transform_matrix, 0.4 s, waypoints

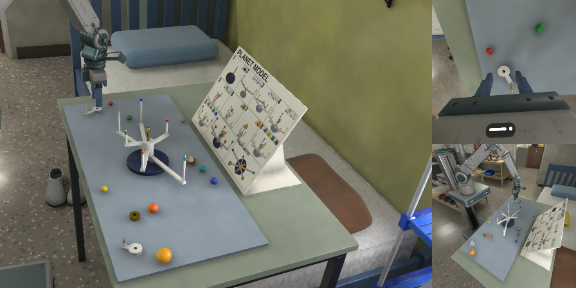R 459 321 56, -1 0 -100, 10 -100 0, 50. Base. Camera 327 -1138 865, 31 77 -56, 95 -31 9
matrix: 0.995 0.100 -0.005 0.459 0.100 -0.995 -0.003 0.321 -0.006 0.003 -1.000 0.056; gripper: 0.050
base: 0.000 0.000 0.000

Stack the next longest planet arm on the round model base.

matrix: 0.995 0.099 -0.005 0.458 0.099 -0.995 -0.003 0.321 -0.006 0.002 -1.000 0.025
